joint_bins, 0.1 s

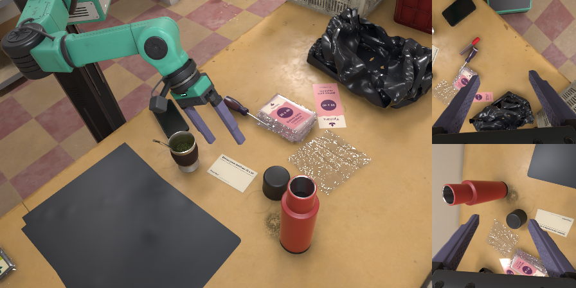R joints 56 93 -51 94 72 -71 -52, 466 -599 281, 41 -31 -86, -71 48 -51, 80. L joints 113 -6 -70 62 103 -115 75, 445 -79 429, 0 0 -100, 0 100 0, 80. Torso joints 754. Camera 517 -1057 856, -9 61 -79, 99 -1 -12

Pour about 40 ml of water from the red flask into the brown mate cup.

133 116 119 119 98 133 103 255 127 129 127 131 128 129 129 255 130
